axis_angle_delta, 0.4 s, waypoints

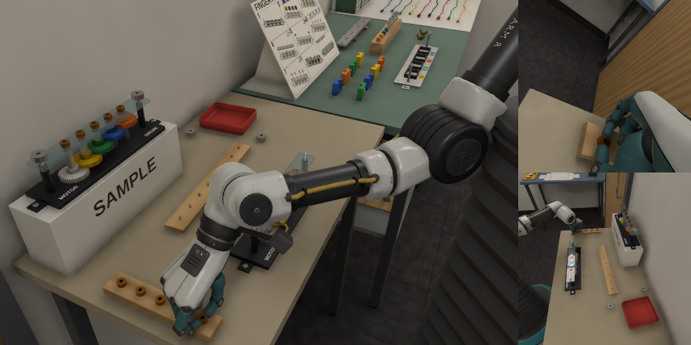R 574 -122 13, 1 0 -100, 84 55 1, 4, tips 18 32 106, 19 58 107, 7 44 64, -9 41 57, -21 40 52. Base. Camera 605 302 608, -23 -77 -59, -96 28 0

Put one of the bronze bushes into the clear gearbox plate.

position: -0.1 0.1 0.5; rotation: 0.11 0.97 0.21 1.1; gripper: 0.0; thumb: 0.0 0.2 -0.1; index: 0.1 -0.5 -0.1; middle: 0.0 0.1 -0.2; ring: 0.0 0.0 0.0; little: 0.0 0.0 0.0
base: 0.0 0.0 0.0
